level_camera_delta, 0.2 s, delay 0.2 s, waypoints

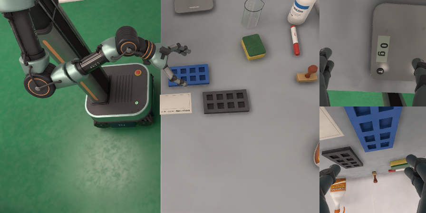R -22 737 481, 70 71 0, 9 -9 99, 108, tips 0 -63 145, 12 62 147, -12 62 147. L 27 765 1037, 0 100 0, 0 0 -100, 126, tips 0 75 145, 12 -74 147, -12 -74 147. Camera 1682, -14 90 41, 99 15 0

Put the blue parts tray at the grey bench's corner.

R511516517499500507501t500500501i500500500m500500500 L500500500500500500500
